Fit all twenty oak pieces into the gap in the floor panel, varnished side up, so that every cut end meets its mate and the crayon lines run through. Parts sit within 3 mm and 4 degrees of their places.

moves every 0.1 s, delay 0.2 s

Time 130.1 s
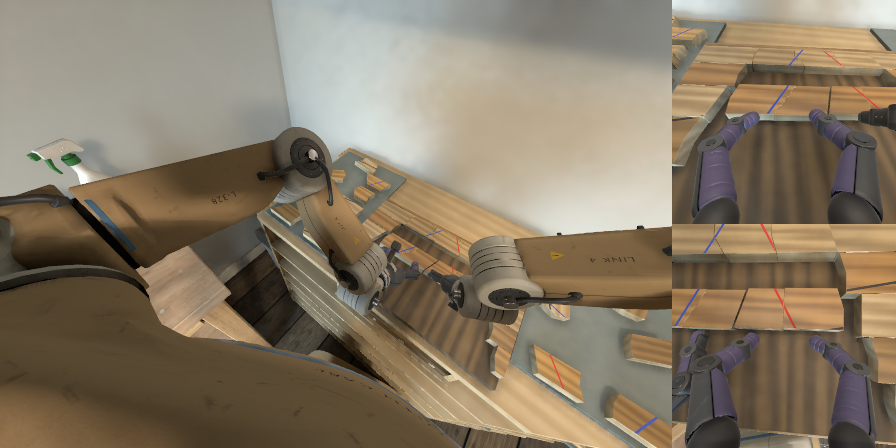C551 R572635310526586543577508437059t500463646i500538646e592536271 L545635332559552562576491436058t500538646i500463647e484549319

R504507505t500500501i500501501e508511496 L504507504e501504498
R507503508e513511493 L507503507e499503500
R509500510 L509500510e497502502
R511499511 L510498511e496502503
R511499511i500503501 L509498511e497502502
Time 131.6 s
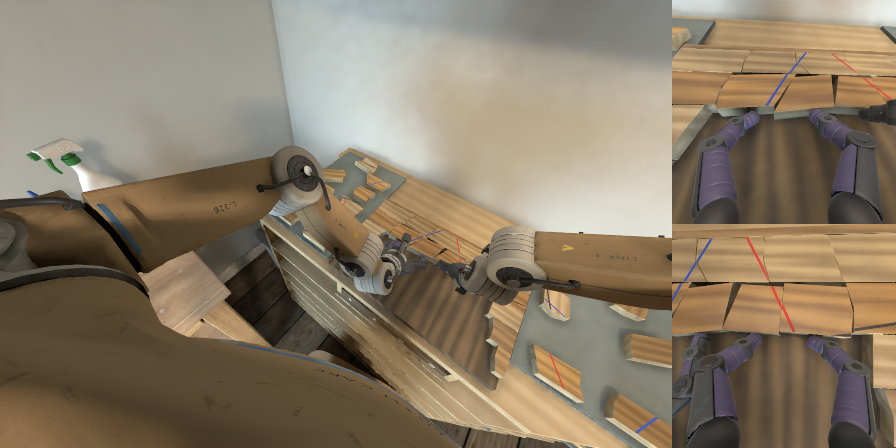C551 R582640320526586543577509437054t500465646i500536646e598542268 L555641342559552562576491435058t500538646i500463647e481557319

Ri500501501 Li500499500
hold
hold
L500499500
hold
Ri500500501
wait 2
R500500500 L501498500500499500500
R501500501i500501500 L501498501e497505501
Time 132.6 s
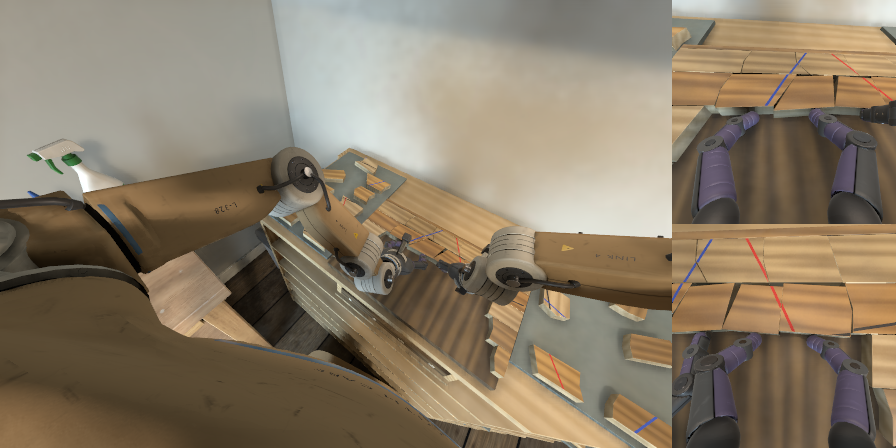C551 R582640320526586543577509436053t500465646i500535647e598542268 L555641342559552562576491435059t500538646i500462647e481557319

R502500500i500500499 L501498502e495506502
R501500500 Le497505501
Ri500501500
Li500501500
hold
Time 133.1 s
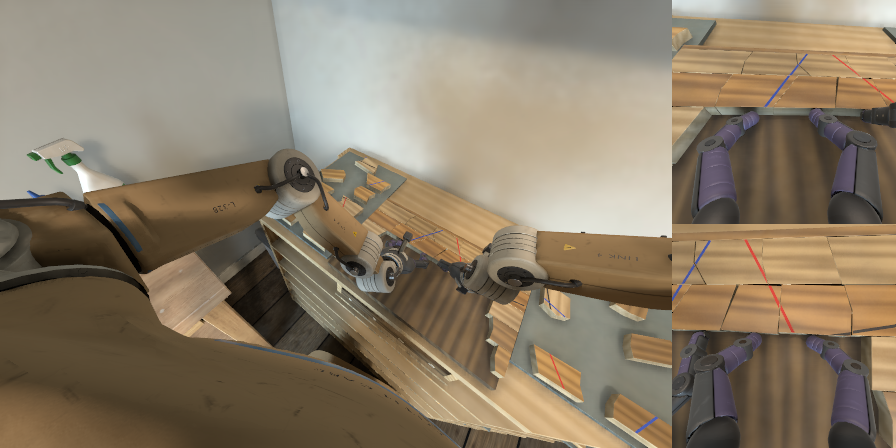C551 R583640321526586543577509436053t500465646i500534646e599542268 L555640343558552562576491436059t500538646i500462646e479559320

Rt500499499i500501501
R500499500
hold
R501499500 Le498504500
L501498501
Rt500500501 Le496504501
Li500501501
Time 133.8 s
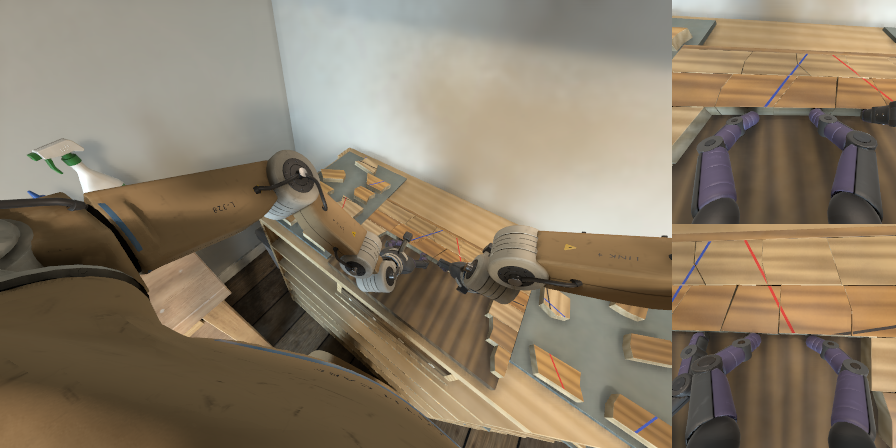C551 R583640321526586543577509436053t500464645i500534646e599542268 L555641343558552562576491436059t500538646i500462646e479559320

Rt500501501i500502501
hold
hold
hold
R500498499t500494500i500508501 L500497500t500504499i500496500
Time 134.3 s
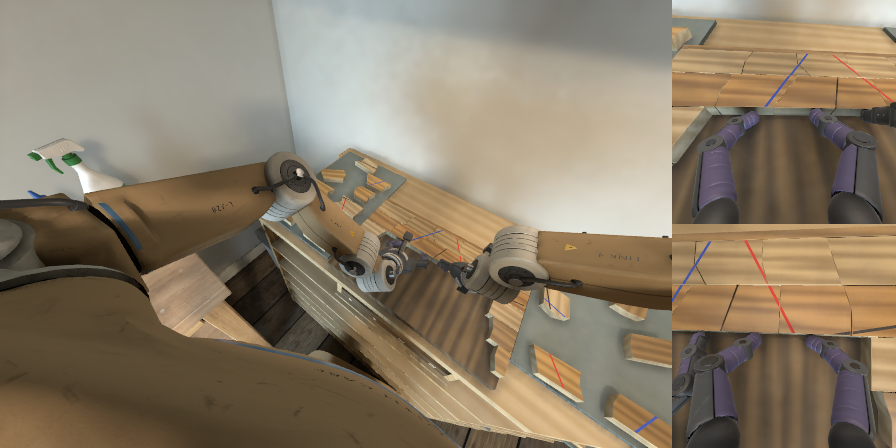C551 R583640321526586543577509436052t500465647i500534647e599542268 L556640343558552562576491436059t500538646i500463647e478560321

R500496498t500490499i500512500 L499495499t500505499i500495500
R500491496t500492499i500513500 L497490498500500500500t500504500i500494500
R501486494501500499500t500497500i500510500 L493485498499499500500i500494500
R509483491501499498500 L487482500498497502500i500498500
R520482489501498497500i500498499 L481482503496494503500
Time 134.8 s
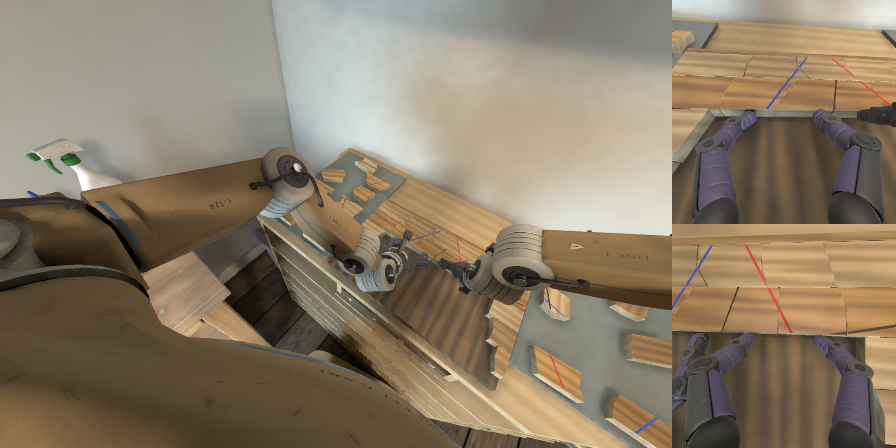C551 R583638320526586544577509437071t500457646i500545647e599540268 L554638342558552562577491436068t500543646i500458647e476559321

R534485488502498496500i500495500e530495479 L476484507493491504500i500501500
R547488487503498495500e541500470 L471486511491489506500
R553492485503497494500i500497500e542504462 L469489512490488507500
R555493484504497494500e541506455 L466491511489487506500
R555494484504497494500e537506452 L465492508489487506500
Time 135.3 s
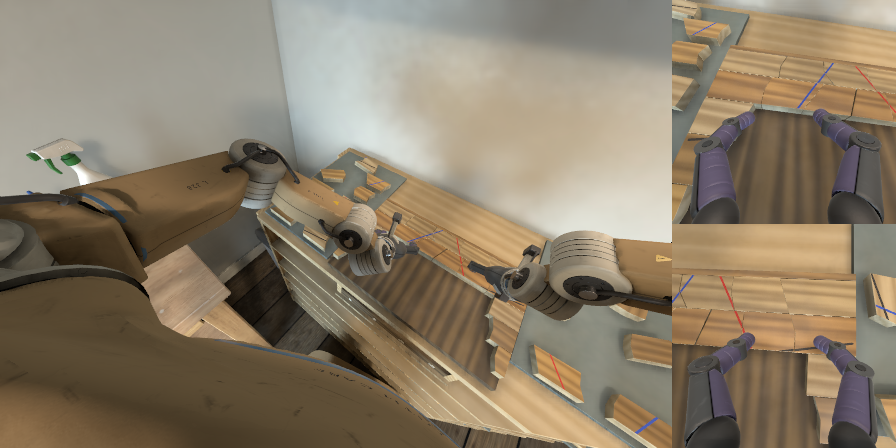C551 R601630314530582548579506440069t500457646i500543647e612536259 L542630346545564563586490449069t500543646i500457647e465559328

R555494484504497494500e532508448 L465493506488487506500
R555495485504498494500e526509449 L466493504487487506500e503490503
R549497487504498495500e518510455 L467493501488487505500e507466511
R540498490504498496500e512508465 L466492500488486505500e506455513
R527499492503498497500 L466492499487486506500e501460510
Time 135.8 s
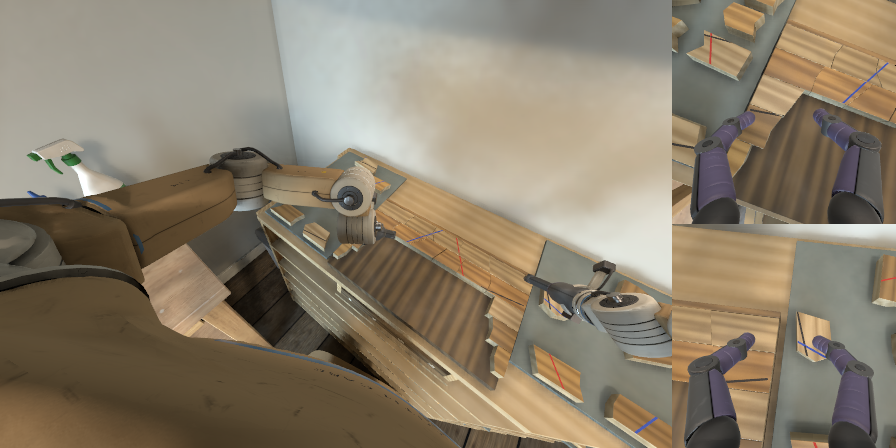C551 R631628307537575554582501443068t500457646i500542647e631539233 L523627350525580554595490471069t500543646i500457647e458563329

R514501496502499498500 L468492497486487505500e495467508
R504502498 L470491495486487504500e493473506
R500502499 L471491493486487503500e490478505
L473492491486487502500e488482504
L475492489486488502500e485484504
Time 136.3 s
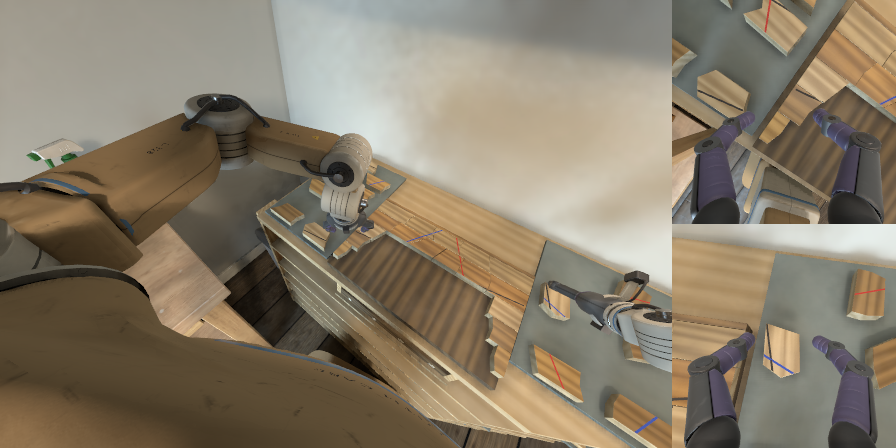C551 R642629304538572558584500445068t500457646i500542647e635542222 L507623348508592538600493497069t500543646i500457647e455544335

Re499501503 L477492488486488501500e486484503
L478493486486488501500e486486503
Re499501503 L480493486486488500500e485486502
L483494487487490500500e485487502
L486494489489492499500e487490500
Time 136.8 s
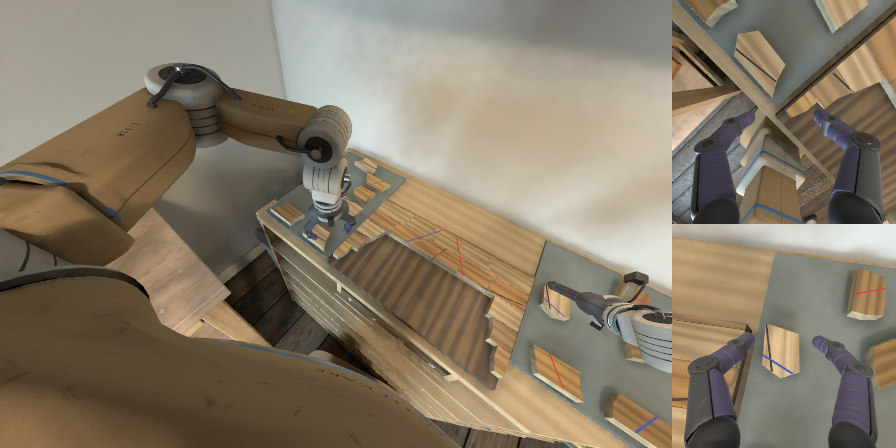C551 R642630304538572558584500445068t500457646i500542647e635542222 L494619341501599516598496521069t500543646i500457647e447535337

L490495492492494499500e490492500
R499499499 L493497494495496500500e496495500
Le500495500
L498499498499499500500
hold
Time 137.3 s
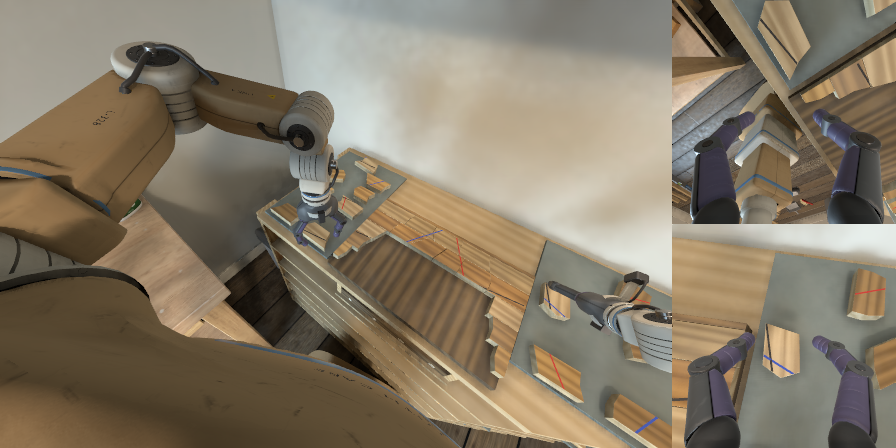C551 R642629304538572558584500445068t500457646i500542647e635542222 L490617337501600502595499532069t500543646i500457647e440530337

hold
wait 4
L498500500
hold
L499499499
hold
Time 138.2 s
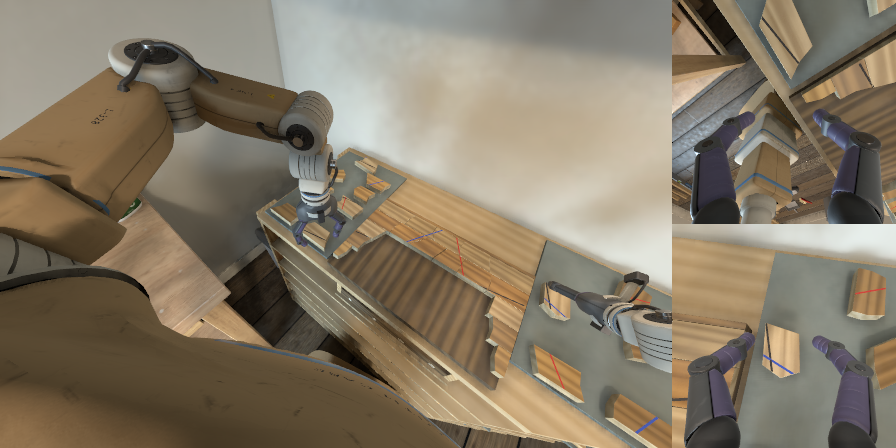C551 R642629304538572558584500445068t500457646i500542647e635542222 L489618337501600501594499533069t500543646i500457647e440529337

R498501499t500502500i500496500
R498505499t500506499i500491499
R498511498500499499500t500502500i500497500
R497517498t500499500i500502500
R496520498
R498518498
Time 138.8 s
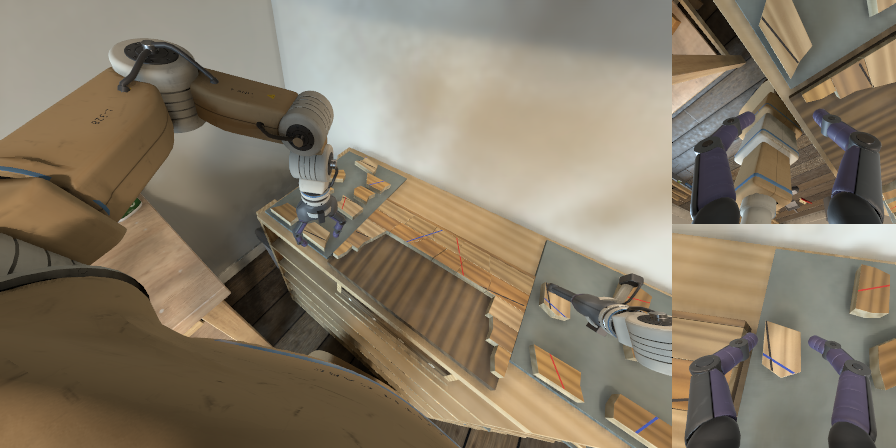C551 R642632304538572558584499445059t500461646i500536646e634543222 L489617337501600501594499533069t500543646i500457647e440529337

R499513498
R499510499
R498506499
hold
hold
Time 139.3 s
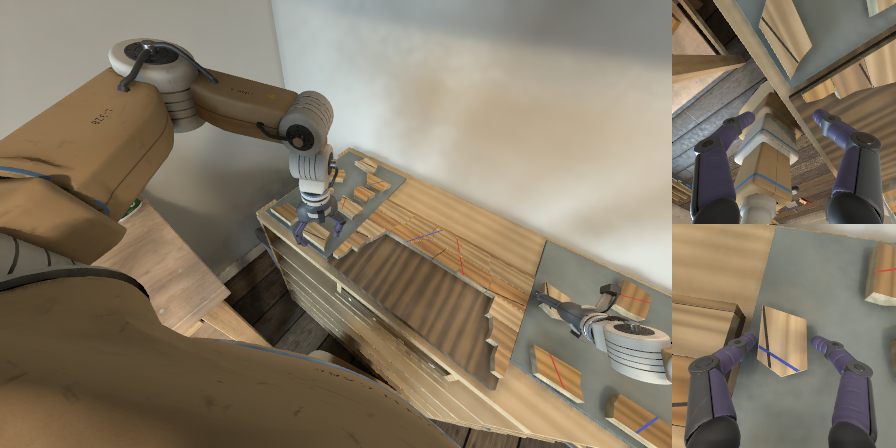C551 R641642303538572558584499446065t500459646i500540647e633549225 L489617337501600501594499533069t500543646i500457647e440529337

hold
Rt500512500i500488500
hold
Rt500504500i500497500
R500498500t500503499i500493499
Rt500510497i500482496
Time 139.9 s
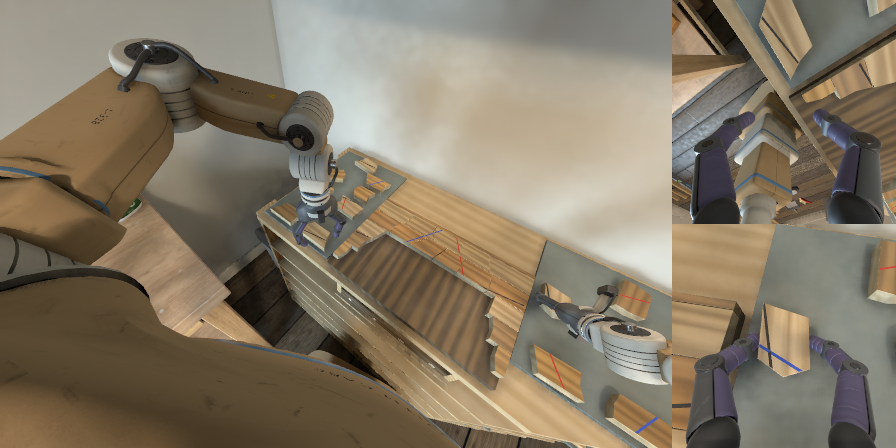C551 R641643303538572558584499446053t500465647i500535647e633549225 L489617337501600501594499533069t500543646i500457647e440529337

Rt500517495i500473492
Ri500475493
R498498499t500519495i500472492
R498496499
R499492499
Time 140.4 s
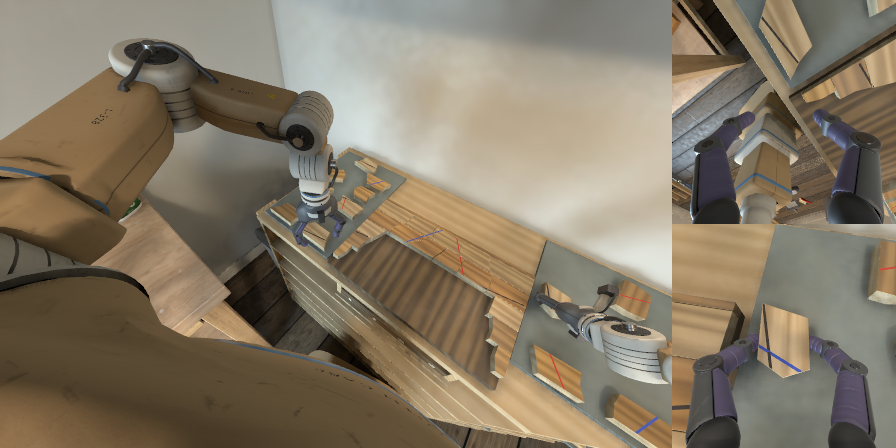C551 R641643304538572558584499446051t500466646i500534646e633549225 L489617337501600501594499533069t500543646i500457647e440529337

R499486499500501500500
R498481497499502501500
R496481494498505502500
R495481492496509503500
R493484489494513505500
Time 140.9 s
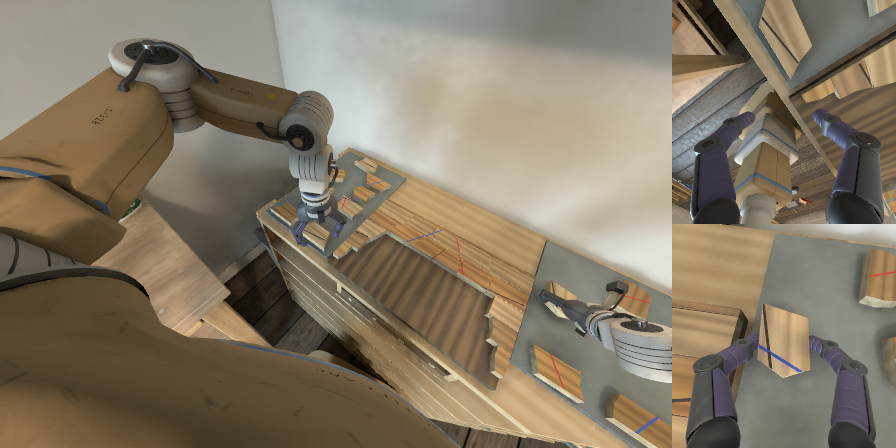C551 R641637303539573557583499444051t500466646i500534646e634547224 L489617337501600501594499533069t500543646i500457647e440529337

R492488486493516506500
R492490484492517507500
R492491483492518508500
R492491483492518508500
R491491483493518509500
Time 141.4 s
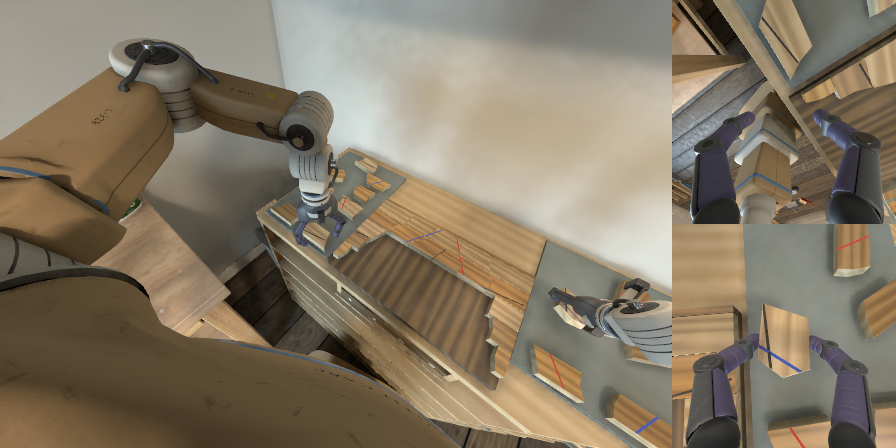C551 R638631295542582538566501425051t500466646i500534646e633542227 L489618337501600501594499533069t500543646i500457647e440529337

R491492483494519509500
R491493483494519509500e495492513
R489493486495520509500e494488515
R486493488496523509500e492484518 Le501500500
R483494491497525508500e489483520 Le501500500
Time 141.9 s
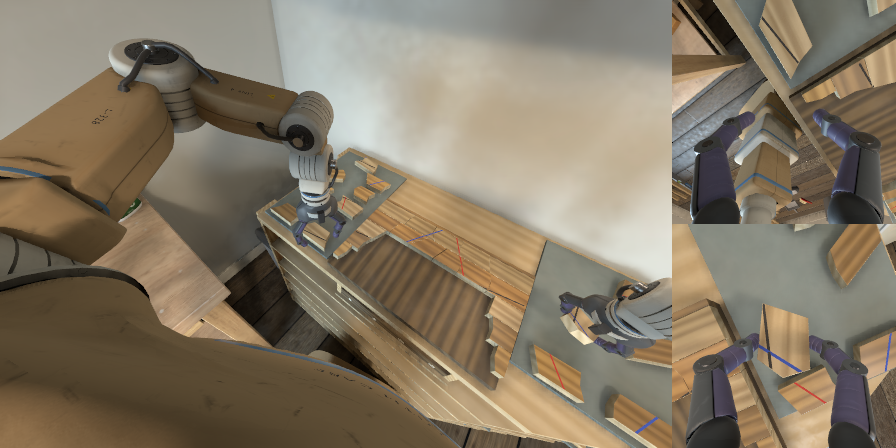C551 R634628286536592515537501407051t500466646i500534646e631539233 L489618337501600501594499533069t500543646i500457647e440529337

R481495495499527507500e489485519
R480494497500528507500e488487519
R480494498500528507500e489490516
R479495498500530506500e489493515
R478495498501533504500e489492515
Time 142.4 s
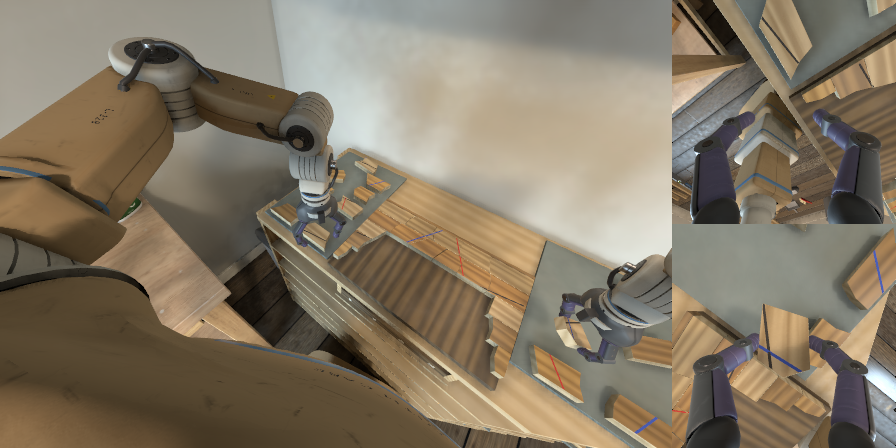C551 R625625283525597498489501401051t500466646i500534646e626531242 L489618337501600501594499533069t500543646i500457647e440528337

R477494499501536503500e488495516
R474496501501538502500e487497516
R472497503500540501500e485498518
R471496505500543500500e483498519
R470497507500543500500e486501516
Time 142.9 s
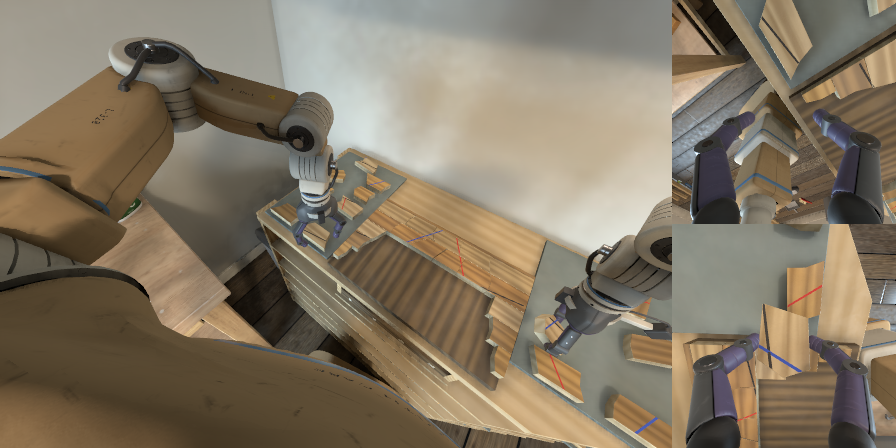C551 R612624283514598487430500429051t500466646i500534646e621526249 L489618337501600501594499533069t500543646i500457647e440528337

R469498508500543501500e487506514
R469497511500542501500e487502513
R468496513500544500500e488502512
R469496515501543500500e489506510
R468497517501543500500e489505510
